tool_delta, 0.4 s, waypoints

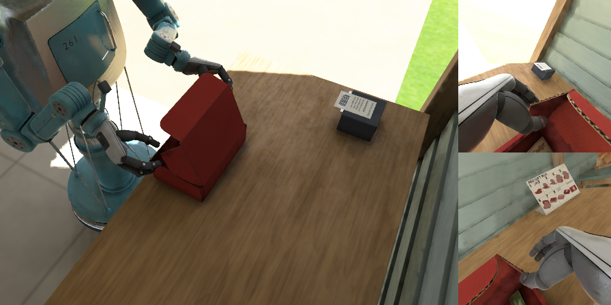R -182 711 504, 83 53 17, 8 19 -98, 36, tips 15 21 125, 21 72 126, 4 72 126. L -21 749 738, 45 45 -77, -80 -18 -57, 21, tips 15 -29 124, 21 -65 125, 4 -66 125. Base. Camera 1689, 0 81 58, 100 0 0

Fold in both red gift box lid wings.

R500500517500500500501t500500500i500500500 L504500501494496503499t500500500i500500500m500502500 B500500500
